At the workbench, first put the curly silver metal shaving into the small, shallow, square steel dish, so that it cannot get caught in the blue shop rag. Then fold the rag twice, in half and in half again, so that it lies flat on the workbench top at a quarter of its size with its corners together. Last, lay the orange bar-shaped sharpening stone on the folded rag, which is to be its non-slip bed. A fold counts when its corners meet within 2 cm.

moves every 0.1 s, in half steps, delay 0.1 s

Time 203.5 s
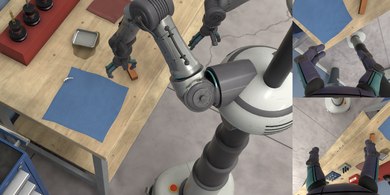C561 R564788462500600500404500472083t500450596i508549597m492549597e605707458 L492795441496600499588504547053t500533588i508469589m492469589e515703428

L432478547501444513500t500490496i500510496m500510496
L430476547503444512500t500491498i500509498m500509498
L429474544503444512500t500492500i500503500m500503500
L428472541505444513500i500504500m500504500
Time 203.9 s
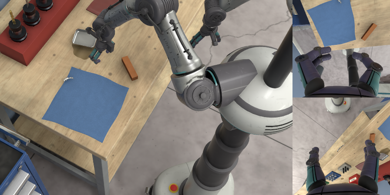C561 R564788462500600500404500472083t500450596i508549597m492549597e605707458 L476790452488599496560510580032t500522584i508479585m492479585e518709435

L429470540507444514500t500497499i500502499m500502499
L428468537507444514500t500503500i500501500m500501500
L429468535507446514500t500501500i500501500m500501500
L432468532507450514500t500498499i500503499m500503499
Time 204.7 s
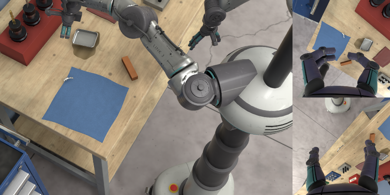C561 R564788462500600500404500472083t500450596i508549597m492549597e605707458 L449778465475597493497507600023t500518583i508484584m492484584e504732435

L488490503
hold
hold
hold
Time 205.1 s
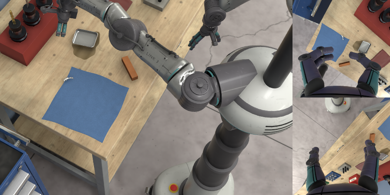C561 R564788462500600500404500472083t500450596i508549597m492549597e605707458 L447777465474596493496506600026t500519584i508482585m492482585e500736432

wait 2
R501502498 L500502500
R501508498e500508500 L500508500e497514497
R500516500e502518501 L500516500e499522497
R500526500e503528499 L500524500e500528500
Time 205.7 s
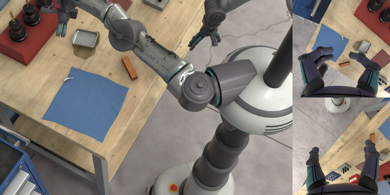C561 R564789462500600500404500472083t500450596i508549597m492549597e605709458 L447779465474596493496506600026t500519584i508482585m492482585e500739431

R502534501e501536498 L500534500e500536500
R503542499e500540500 L500542500e500542500
R501548498e497544501 L500548500e502542501
R500548500e496546500 L500548500e502542501
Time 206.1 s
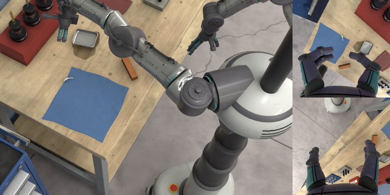C561 R564798462500600500404500472083t500450596i508549597m492549597e604718458 L447787465474596493496506600026t500519584i508482585m492482585e500748431

R500546500e497544501 L502546501e500542500
R500540500e500540500 L501538498e500538500
R500538500e501538498 L501536498e500538500
R501538498e500540500 L500540500e500542500
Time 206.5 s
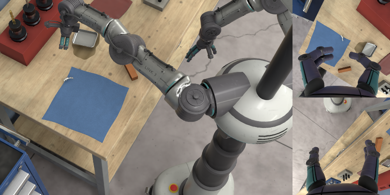C561 R564808462500600500404500472083t500450596i508549597m492549597e604728458 L447797465474596493496506600026t500519584i508482585m492482585e500757432

R501538498e502538501 L500538500e500540500
R500540500e500540500 L500538500e500538500
R500538500e500540500 L500538500e500538500
R500536500e500538500 L501536498e500538500
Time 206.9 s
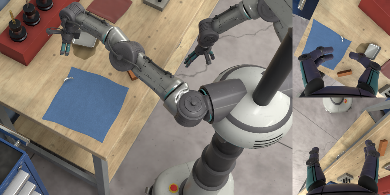C561 R564817462500600500404500472083t500450596i508549597m492549597e604737458 L447806465474596493496506600026t500519584i508482585m492482585e500766432

R500538500e500540500 L501538498e500540500
R501540498e500540500 L500540500e500542500
R501540498e500540500 L500540500e500540500
R500538500e500538500 L500538500e500538500
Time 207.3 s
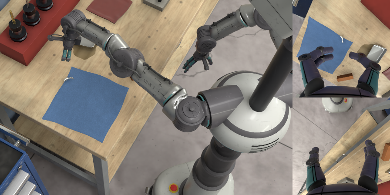C561 R564825462500600500404500472083t500450596i508549597m492549597e604745458 L447815465474596493496506600026t500519584i508482585m492482585e500775432

R502536501e500536500 L502536501e500538500
R502534501e501536498 L501534498e500536500
R500540500e500540500 L501540498e500540500
R501540498e500542500 L500540500e500540500
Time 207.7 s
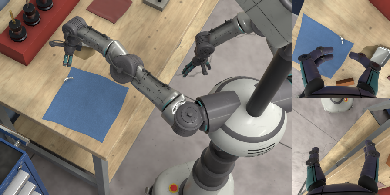C561 R564834462500600500404500473083t500450596i508549597m492549597e604754458 L447823465474596493496506600026t500519584i508482585m492482585e500783432

R501540498e500540500 L500540500e500540500
R500538500e500540500 L500538500e500540500
R500540500e500540500 L500538500e500540500
R500538500e500540500 L500538500e500540500
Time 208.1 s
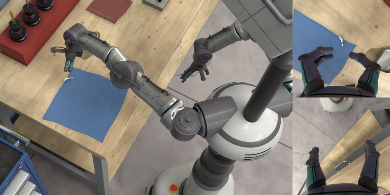C561 R564843462500600500404500472083t500450596i508549597m492549597e604763458 L447832465474596493496506600026t500519584i508482585m492482585e500792432

R500538500e502540501 L500538500e500540500
R500536500e503538499 L501536498e500538500
R501530498e505534498 L501530498e498536499
R501520498e504526500 L502520501e498528499
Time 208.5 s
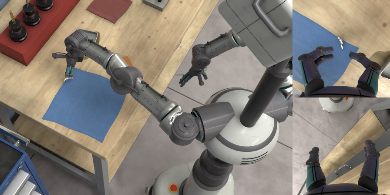C561 R564851462500600500404500473083t500450596i508549597m492549597e604771458 L447841465474596493496506600026t500519584i508482585m492482585e500801431

R500512500e503514499 L500510500e500516500
L500504500
hold
hold
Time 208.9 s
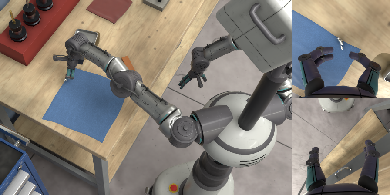C561 R564853462500600500404500473083t500450596i508549597m492549597e605773458 L447843465474596493496506600026t500519584i508482585m492482585e500803431

hold
L500512496499502502500e519478517
L498526490498502504500
L497536492498502504500
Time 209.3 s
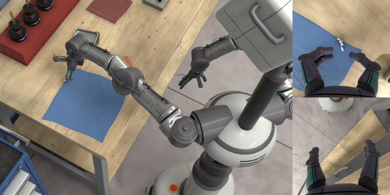C561 R564853462500600500404500473083t500450596i508549597m492549597e605773458 L447846464473596493496507600026t500519584i508482585m492482585e503800434

L494540498500502504500
L494530504
L495514507
hold
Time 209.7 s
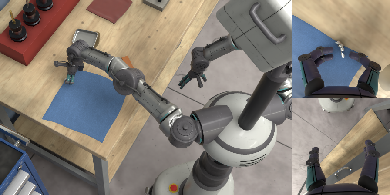C561 R564853462500600500404500472083t500450596i508549597m492549597e605773458 L446852465471595493497507600026t500519584i508482585m492482585e501806432

L498500499
hold
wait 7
Lt500495500i500504500m500504500
Lt500494500i500505500m500505500
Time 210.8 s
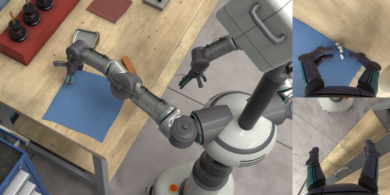C561 R564854462500600500404500472083t500450596i508549597m492549597e605773458 L445852465471595493497507600026t500519584i508482585m492482585e500807432

Li500505500m500505500
Lt500497500i500505500m500505500
Li500505500m500505500
Lt500498500i500505500m500505500
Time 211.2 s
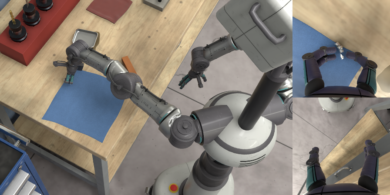C561 R564854462500600500404500472083t500450596i508549597m492549597e605773458 L445852465471595493497507600014t500513584i508488585m492488585e500807432

Lt500497500i500505500m500505500
Lt500497500i500505500m500505500
Lt500496500i500505500m500505500
Lt500496500i500505500m500505500
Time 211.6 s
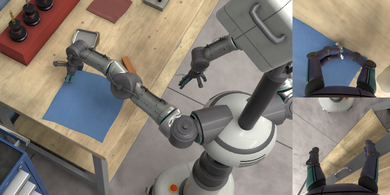C561 R564854462500600500404500472083t500450596i508549597m492549597e605773458 L445852465471595493497507600005t500510584i508493585m492493585e500807432

Lt500496500i500505500m500505500
Lt500496500
Lt500496500
Lt500500499i500501499m500501499
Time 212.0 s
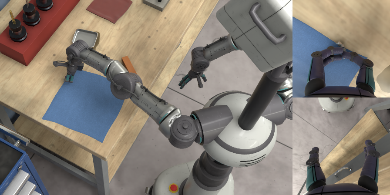C561 R564854462500600500404500472083t500450596i508549597m492549597e605773458 L445852465471595493497507600000t500506584i508498585m492498585e500807432

Lt500497498i500503498m500503498
Lt500497497
Li500503498m500503498
Lt500499499i500501499m500501499
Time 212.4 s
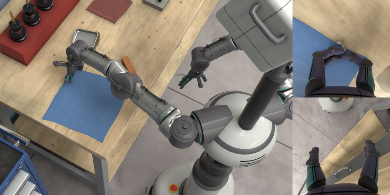C561 R564854462500600500404500472083t500450596i508549597m492549597e605773458 L445852465471595493497507600000t500504583i508500584m492500584e500807432

Lt500505501i500493501m500493501
Lt500512502i500487501m500487501
Lt500514501i500484501m500484501
Li500487500m500487500
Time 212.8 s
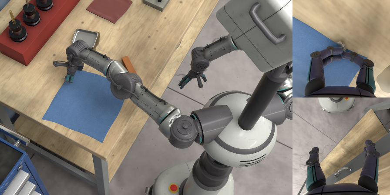C561 R564854462500600500404500472083t500450596i508549597m492549597e605773458 L445852465471595493497507600008t500511584i508492585m492492585e500807432

hold
hold
hold
hold
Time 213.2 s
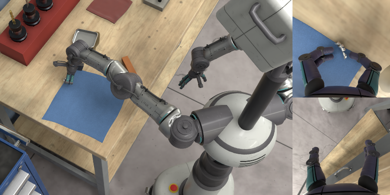C561 R564854462500600500404500472083t500450596i508549597m492549597e605773458 L445852465471595493497507600027t500519584i508481585m492481585e500807432

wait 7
L500500500503498499500
L499500502509496499500
L498498504513496499500
L500498504513496499500
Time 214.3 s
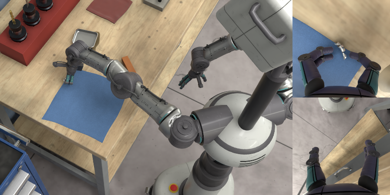C561 R564854462500600500404500472083t500450596i508549597m492549597e605773458 L445852465471596496496503600027t500519584i508481585m492481585e501805433

L498500504516494498500
L498500504516494498500
L499500502512496498500
L499502502
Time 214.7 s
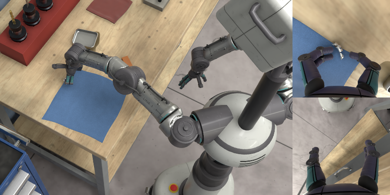C561 R564854462500600500404500472083t500450596i508549597m492549597e605773458 L445852466473596506491491599027t500519584i508481585m492481585e502800434

L500504500
L500506500
L500506500
L501506498
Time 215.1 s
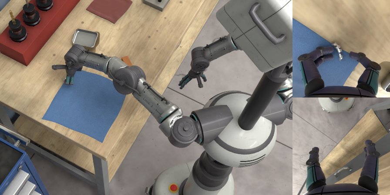C561 R564854462500600500404500472083t500450596i508549597m492549597e605773458 L445853466473596507491490599027t500519584i508481585m492481585e502801433

L501504498
L500504500
hold
L500500500
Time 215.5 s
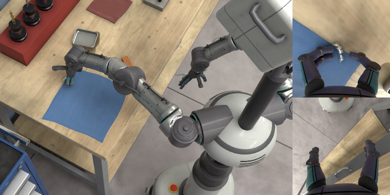C561 R564853462500600500404500472083t500450596i508549597m492549597e605773458 L445854466473596507491490599026t500519584i508481585m492482584e502801433

L500498500
hold
Lm500500501
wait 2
L500500500496500500500t500496500i500504500m500503500
L500502500490500498500t500495500i500505500m500505500
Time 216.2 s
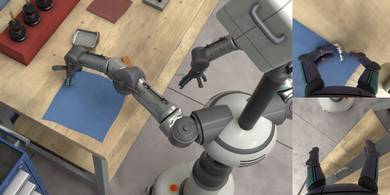C561 R564854462500600500404500473083t500450596i508549597m492549597e605773458 L445854466473596507491490599026t500519584i508482585m492482585e502801433

L500502500492498499500i500505500m500505500
Lt500497500i500505500m500505500
L501500498500500500500t500498500i500505500m500505500
Lt500498500i500505500m500505500
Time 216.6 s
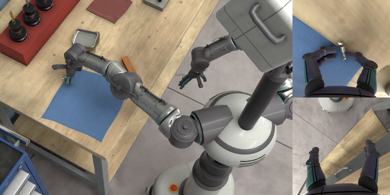C561 R564854462500600500404500472083t500450596i508549597m492549597e605773458 L445854466473596502490495599015t500514584i508488585m492488585e500806432

Lt500497500i500505500m500505500
Lt500496500i500505500m500505500
Lt500496500i500505500m500505501
Lt500499499i500505499m500505500
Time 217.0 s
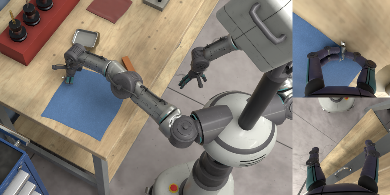C561 R564854462500600500404500472083t500450596i508549597m492549597e605773458 L445854466473596502491495599007t500511585i508493585m492493585e500806432

Lt500498498i500502498m500502499
Lt500495496i500504497m500504497
Li500504498m500503498
hold
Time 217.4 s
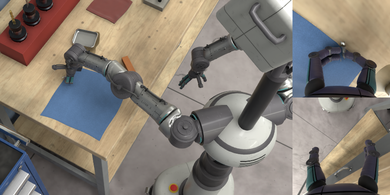C561 R564854462500600500404500472083t500450596i508549597m492549597e605773458 L445854466473596503491495599006t500511584i508494584m492494585e500806432

Lt500495498
Lt500497498i500501499m500500499
Lt500502500i500495500m500494500
Lt500505500i500491500m500491500
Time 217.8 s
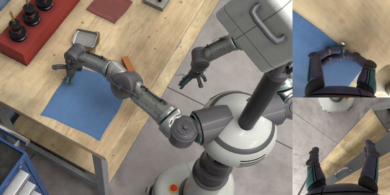C561 R564854462500600500404500472083t500450596i508549597m492549597e605773458 L445854466473596503491495599006t500511584i508494585m492494585e500806432

Lt500507501i500490500m500491500
L500500500t500504500i500493500m500493500
Li500497500m500495500
Lm500496501
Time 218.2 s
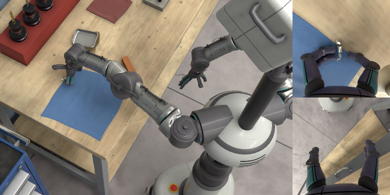C561 R564854462500600500404500472083t500450596i508549597m492549597e605773458 L445854466473596502491495599020t500516584i508484584m492485584e500806432

hold
hold
hold
hold
